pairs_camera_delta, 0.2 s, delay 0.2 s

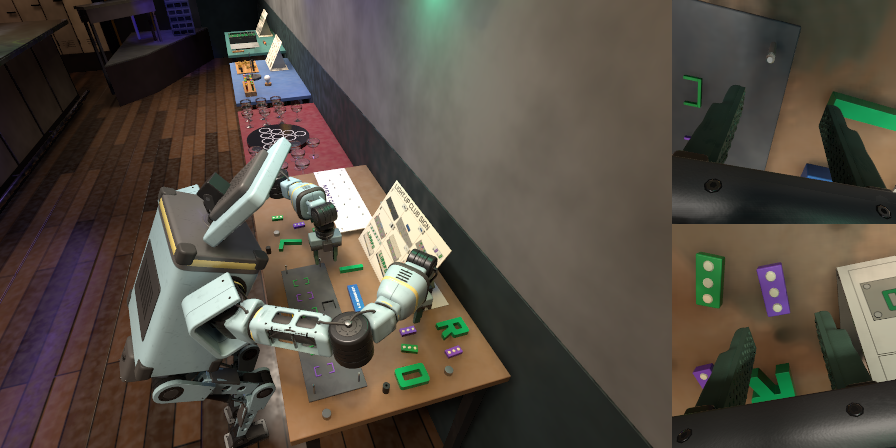R 238 275 1141, 1 79 61, -29 -58 76, 46. L -38 130 1359, 1 78 62, 97 -17 20, 57. Base. Camera 1018, -2 -78 -62

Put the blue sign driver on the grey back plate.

R: position x=-1 y=+0 z=+0 | L: position x=-1 y=+0 z=+0 | base forward=+28 left=-57 turn_left=-1.5
